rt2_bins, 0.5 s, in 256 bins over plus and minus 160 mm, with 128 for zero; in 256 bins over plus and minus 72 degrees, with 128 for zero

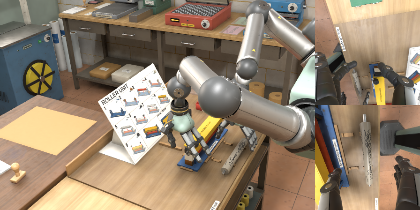R 341 22 966, 0 0 -100, -100 -1 0, 126, tips 0 -74 145, 23 74 146, 0 74 147, -23 75 146. L 448 282 1063, 0 0 -100, 98 -22 0, 50, tips 0 34 144, 23 -100 132, 0 -33 146, -23 -102 129. Base. Camera -54 1201 1825, 47 -73 -49, -86 -51 -5

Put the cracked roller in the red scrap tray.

0 128 128 119 128 128 128 51 128 141 128 128 114 128 128 114 128 128 115 128 128 128 128 128 128 128 154 128 128 128 128 128 128 128 128 128 128 128 128 128 128 128
